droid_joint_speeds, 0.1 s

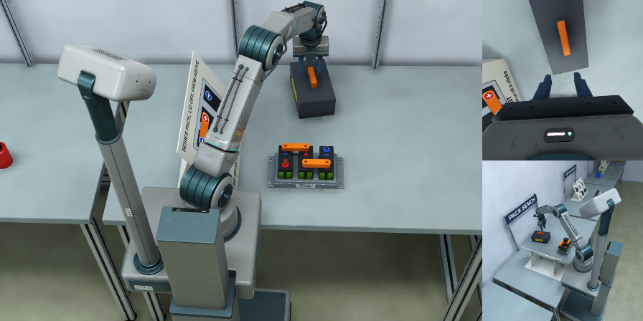R joints 26 45 4 74 -4 59 -25, 631 -254 200, 2 -2 -100, 7 -100 2, 45. Torso joints 614. Base. Camera -894 -258 1660, 61 10 -79, 10 -99 -5

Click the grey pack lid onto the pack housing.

[0.00, 0.51, 0.10, -0.79, -0.05, 0.38, -0.37, 0.59, 0.000, 0.000, 0.000, 0.00]
